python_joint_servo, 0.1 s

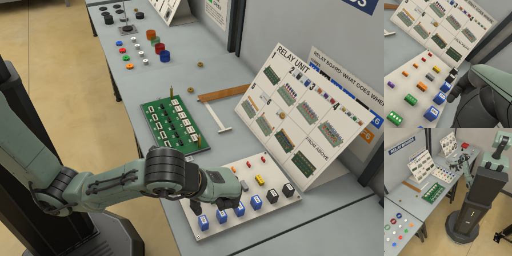R joints -36 16 114 24 -100 -31, 439 378 128, 0 0 -100, 21 98 0, 43, tips 20 12 149, 20 94 150, 8 53 89, -13 48 80. Torso joints 633. Base. Camera 718 96 784, -56 43 -71, 61 79 -1
arm.servo_j([-0.622, 0.276, 1.993, 0.426, -1.741, -0.546])
arm.gripper.move(0.043)
arm.move_thumb(0.020, 0.012, 0.149)
arm.move_index(0.020, 0.094, 0.150)
arm.move_middle(0.008, 0.053, 0.089)
arm.move_ring(-0.013, 0.048, 0.080)
torso.move(0.633)
base.move(0.000, 0.000, 0.000)

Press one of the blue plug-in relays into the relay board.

arm.servo_j([-0.608, 0.194, 2.021, 0.405, -1.685, -0.545])
arm.gripper.move(0.028)
arm.move_thumb(0.020, 0.023, 0.149)
arm.move_index(0.020, 0.083, 0.150)
